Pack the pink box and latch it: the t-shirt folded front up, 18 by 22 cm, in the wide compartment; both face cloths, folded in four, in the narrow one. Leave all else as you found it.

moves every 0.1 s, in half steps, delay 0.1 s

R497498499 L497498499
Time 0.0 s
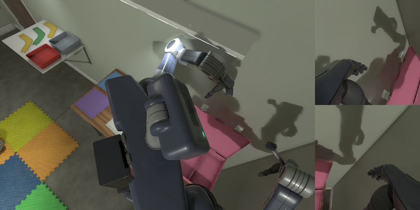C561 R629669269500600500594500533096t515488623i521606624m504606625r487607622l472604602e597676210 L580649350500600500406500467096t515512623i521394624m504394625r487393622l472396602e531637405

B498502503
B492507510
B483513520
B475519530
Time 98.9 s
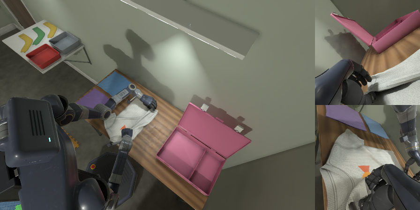C561 R457785339499600502486498599032t515523624i521571625m504570626r488569621l473572609e447751240 L505785400544586476424550542024t515473624i521434625m504434625r487434621l472433609e421737367

R496500501 L496498499505498507500
R494498502 L494498500507498512500
R491498505 L491498503507496514500
R484500510 L486498507507496514500
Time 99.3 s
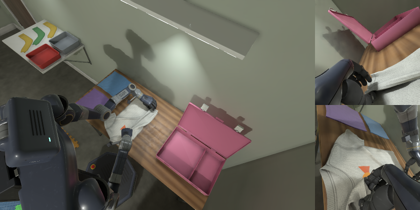C561 R457785340500600502486498599030t515524624i521569625m504569626r488570621l473572610e447751240 L504785400539589479421545542022t515472624i521434625m504435625r487434621l472432609e420738366

R479500514500502500500 L481498511507496512500
R476498517500504500500 L478498515505496509500
R473498520500504500500 L476498515502496506500
R474498522502504499500 L474498516501498504500
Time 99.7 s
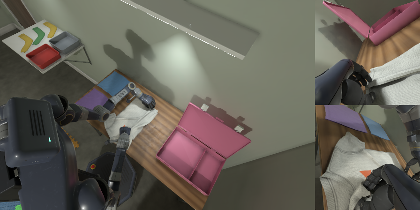C561 R453785343499600502487498599030t515524624i521569625m504569626r488570621l473572610e450752242 L500785403532594485416535541022t515472624i521434625m504435625r487434621l472432609e418739365

R475498520502506499500 L474496516504496505500
R478498515500506500500 L471496515505494507500
R483492511502508499500 L472492512503490508500
R489486506502512499500 L474484511503484508500
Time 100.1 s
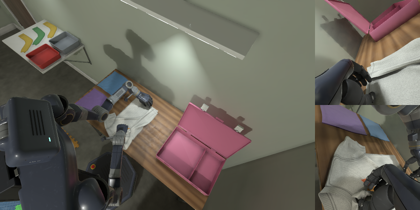C561 R447784348500600502491498600030t515524624i521569625m504569626r488570621l473572610e452752245 L494785407528595488413531539022t515472624i521434625m504435625r487434621l472432609e416741365

R492480503503512501500 L476478509503482508500
R494476500503510501500 L479474506501484508500
R496472499502510499500 L482472504500486506500
R497470499502510499500 L486468503502486506500
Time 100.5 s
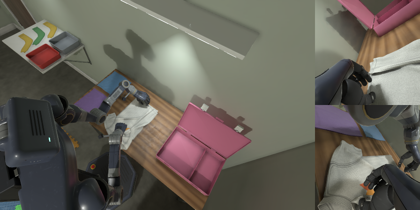C561 R446781349500600504499496600030t515524624i521569625m504569626r488570621l473572610e453752247 L490782409525597492408526530022t515472624i521434625m504435625r487434621l472432609e412743361

R497470499500508500500 L487468500502488506500
R495470498500506500500 L489466498502490506500
R495468498500506500500 L488466496501490504500
R499470496502508499500 L490468495501490504500
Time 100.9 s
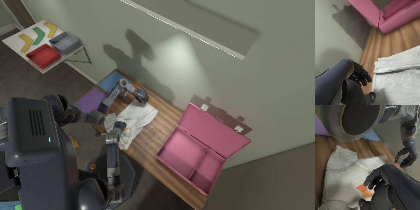C561 R445774349500600504506496600030t515524624i521569625m504569626r488570621l473572610e454751249 L486774411521598495404521520022t515472624i521434625m504435625r487434621l472432609e411745359

R499472496502506499500 L492472496501490504500
R497478497500504500500 L494474496501492504500
R497482497500504500500 L494480496
R497490497 L497488497501498502500
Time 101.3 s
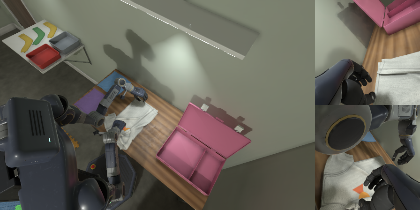C561 R444768349501600505511495599030t515524624i521569625m504569626r488570621l473572610e455751251 L484768410518598498402518513022t515472624i521434625m504435625r487434621l472432609e410745357

R499494498 L499492498
hold
hold
hold
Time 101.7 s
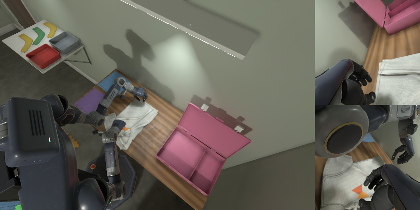C561 R444767349501600505512495599030t515524624i521569625m504569626r488570621l473572610e456751252 L484767410517598498402517512022t515472624i521434625m504435625r487434621l472432609e410745357

R503498497t500502500m500499500r500498500l500498500 L493498498500498500500t500502500i500498500m500498500r500498500l500498500
R509494495t501509498i500496499m500497499 L484496502
R518490491t500502500i500499500m500499500 L470492505501496502500
R526488489t501509498i500495499m500497499 L457490505499492503500
R538486486t500499501i500501501m500499500 L443488508499490503500
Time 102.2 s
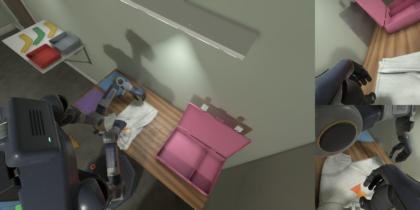C561 R447766348501600505512495599023t516529623i521567625m504567625r488568621l473570610e456751251 L481766411517599499402517510026t515474624i521433625m504433625r487432621l472430609e409746357

R546482487t500507498i500497499m500497499 L431488508499488504500
R550482490t499495502i500502501m500501501 L423488505500488506500
R552482492 L420488502500486506500
R552484498 L418488496499486504500
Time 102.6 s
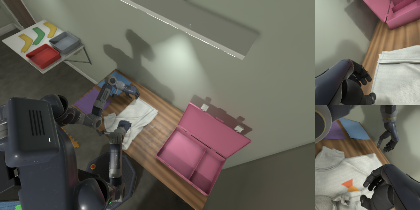C561 R456763346500600505512495599018t516532623i521565625m504565625r488568621l473570610e455751250 L466764413514599499401514501026t515474624i521433625m504433625r487432621l472430609e404748354

R551486505m500501500 L417490490499484504500
R545490513t500499500 L418494481500484506500
R539494524500496500500 L421496471500484506500
R533498533500488500500 L422500462499484504500
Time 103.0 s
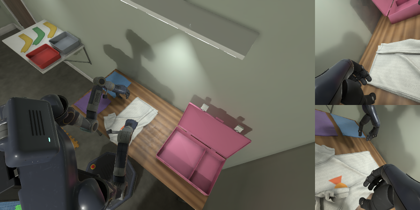C561 R467760348500600505512495599026t515527625i521567626m504567626r488568621l473570610e459751254 L448762411511599501401511489026t515474624i521433625m504433625r487432621l472430609e399750347

R531498538500482500500 L427504456498484505500
R531500540502480499500 L430506453498484505500
R534500541502480499500 L433508450499486504500
R535502543500482500500 L436512447499486503500
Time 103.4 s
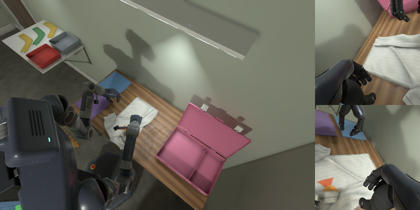C561 R474760356500600505500495600026t515526625i521567626m504567625r488568621l473570610e466748262 L432763402507600501403507477026t515474624i521433625m504433625r487432621l472430609e393752334

R533502543500482500500 L438514446499486503500
R532504542502482499500 L442516445499488503500
R531504540502484499500 L448518444499488503500
R528504535502488499500 L458516449499490503500
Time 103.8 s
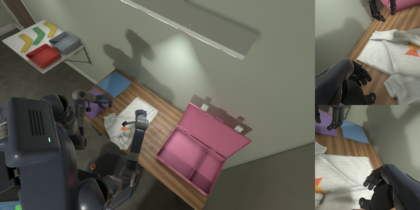C561 R482761366499600504485496599026t515526625i521567626m504567625r488568621l473570610e473744271 L418766391505600502406506467026t515474624i521433625m504433625r487432621l472430609e388750316

R520504527502492499500 L469512460499494503500
R512504517503494501500 L480508473499496503500
R508502510500496500500 L488504483
R503500503500498500500 L495502491500498500500
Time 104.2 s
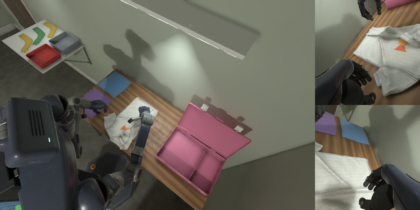C561 R487762372499600505478495597026t515526625i521567626m504567625r488568621l473570610e478740276 L411769382503600501408504461026t515474624i521433625m504433625r487432621l472430609e386745304

hold
hold
L499498498
hold
R501500497
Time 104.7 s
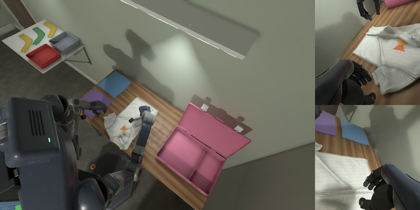C561 R487762373499600505477495597026t515526625i521567626m504567625r488568621l473570610e478739277 L410769381503600501408504460026t515474624i521433625m504433625r487432621l472430609e386745302

R502500495 L501498497500502500500 B500500502
R504498494500502500500 L506500498 B500500503
R505498492 L508500497500502500500 B500500505
R507498491500502500500 L508498497500502500500 B500500506
